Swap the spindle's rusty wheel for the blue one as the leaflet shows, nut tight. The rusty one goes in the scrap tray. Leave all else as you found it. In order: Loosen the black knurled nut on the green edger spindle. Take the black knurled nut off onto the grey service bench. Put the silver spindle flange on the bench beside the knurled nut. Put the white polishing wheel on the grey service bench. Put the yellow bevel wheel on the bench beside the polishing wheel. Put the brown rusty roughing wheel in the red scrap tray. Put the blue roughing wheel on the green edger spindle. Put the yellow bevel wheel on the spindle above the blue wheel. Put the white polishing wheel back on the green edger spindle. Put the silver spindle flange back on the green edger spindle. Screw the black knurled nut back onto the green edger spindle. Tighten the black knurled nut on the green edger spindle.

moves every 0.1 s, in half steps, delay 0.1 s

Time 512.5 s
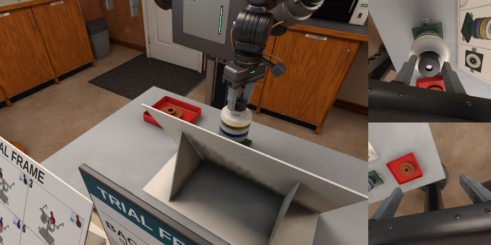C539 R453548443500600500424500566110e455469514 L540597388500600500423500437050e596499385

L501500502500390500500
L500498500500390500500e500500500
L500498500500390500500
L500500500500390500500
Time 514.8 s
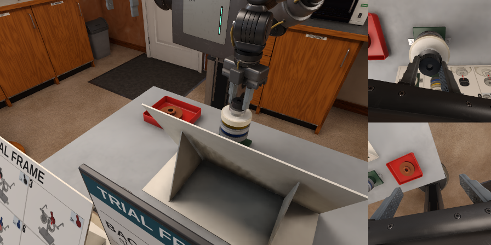C539 R453548443500600500424500566110e455469514 L540597389500600500568500427037e595499385

hold
hold
L498496501
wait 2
L498498501500520500500
L498498501500544500500
L498498501500570500500
L498498501500588500500
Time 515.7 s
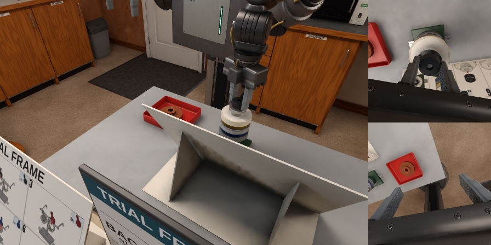C539 R453548443500600500424500566110e455469514 L540597389500600500553500415037e595499386

L498498501500600500500e503504497
L498498501500604500500
L498498501500604500500
L498498501500602500500
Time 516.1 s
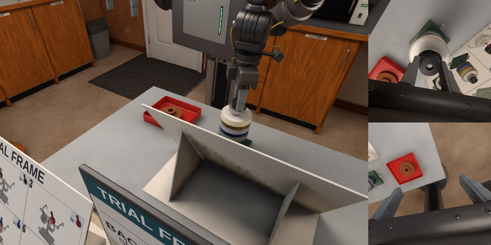C539 R453548443500600500424500566110e455469514 L540597389500600500488500401037e595499385

L498496501500604500500
L498496501500604500500e503504497
L498496501500604500500
L498496501500604500500
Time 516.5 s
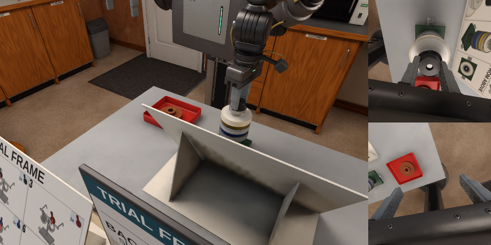C539 R453548443500600500424500566110e455469514 L540597389500600500420500440037e596500385

L498496501500604500500
L498496501500602500500
L498498501500602500500e501502497
L498498501500604500500
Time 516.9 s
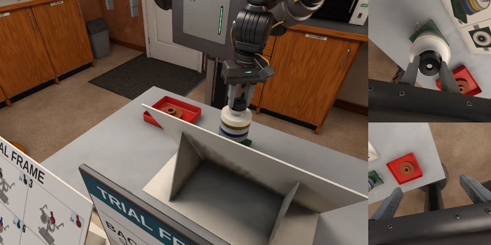C539 R453548443500600500424500566110e455469514 L540597389500600500400500497037e595499385

L498498501500602500500
L498498501500602500500
L498498501500602500500e500504500
L498498501500602500500
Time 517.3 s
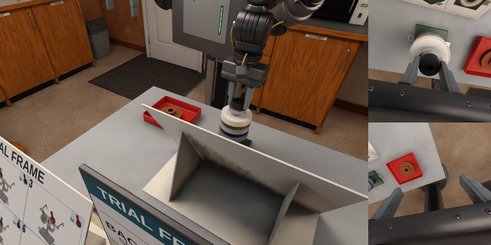C539 R453548443500600500424500566110e455469514 L540597389500600500422500563037e595500385

L498498501500604500500
L499498503500602500500
L499498503500604500500e501502497
L499498503500604500500
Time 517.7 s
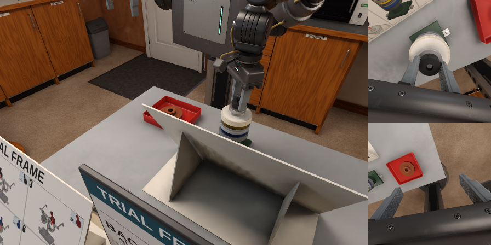C539 R453548443500600500424500566110e455469514 L540597388500600500482500598037e596500385

L498498501500604500500
L498498501500604500500
L498498501500602500500e502502499
L498498501500602500500
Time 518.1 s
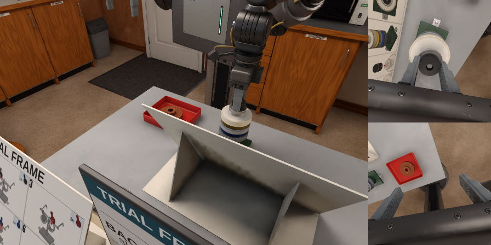C539 R453548443500600500424500566110e455469514 L540597388500600500551500586037e595500385

L498498501500604500500
L500498500500604500500
L500498500500604500500e503504497
L500498500500598500500
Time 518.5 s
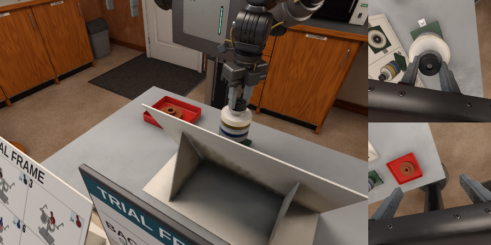C539 R453548443500600500424500566110e455469514 L540597388500600500595500532037e595500385

L500498500500584500500
L498498501500562500500
L498498501500534500500
hold
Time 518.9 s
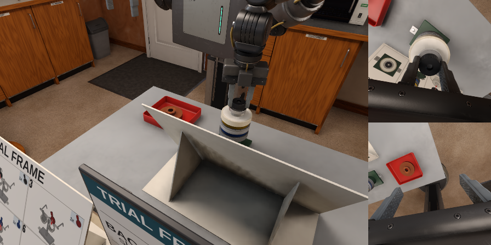C539 R453548443500600500424500566110e455469514 L540597389500600500598500480037e595501384

hold
hold
L498498501500500500514
hold
hold
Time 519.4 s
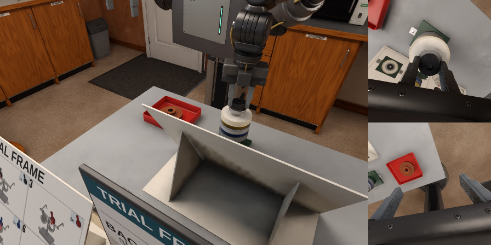C539 R453548443500600500424500566110e455469514 L540597389500600500597500478037e595500384

L500498500
hold
hold
L501500502500488500500
L500500500500468500500
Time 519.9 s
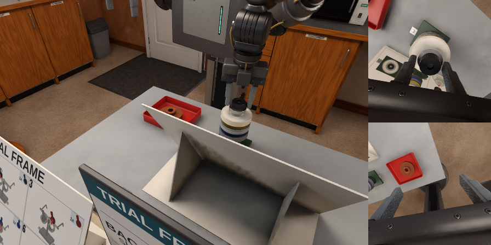C539 R453548443500600500424500566110e455469514 L539597388500600500597500478051e595500384

L500500500500440500500
L500500500500412500500e504504499
L501500502500394500500
L501500502500388500500
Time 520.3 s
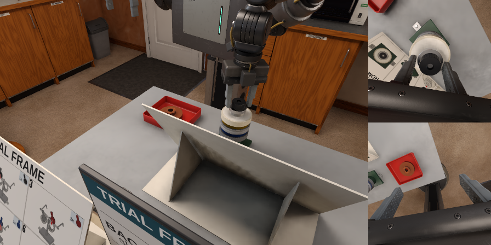C539 R452548443500600500424500566110e455469514 L539597388500600500599500515051e596500385

L500500500500386500500
L500500500500386500500e501502497
L500500500500386500500
L501498502500386500500
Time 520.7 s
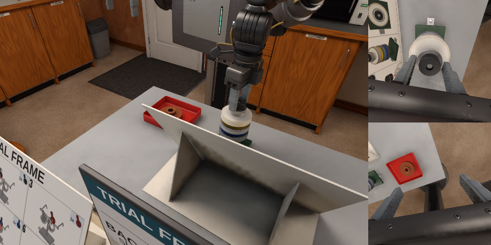C539 R453548443500600500424500566110e455469514 L539597388500600501560500580051e596500385

L501498502500386500500
L500498500500386500500e498500501
L498500501500388500500
L498500501500388500500
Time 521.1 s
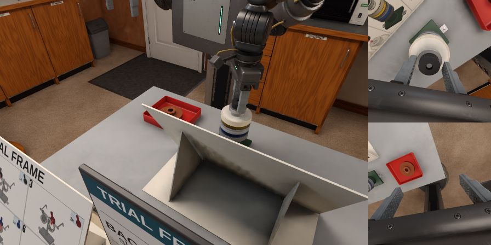C539 R453548443500600500424500566110e455469514 L539597389500600500476499597051e596500385

L500500500499386498500e497502499
L502500499499386498500
L500500500500386500500
L500500500500388500500
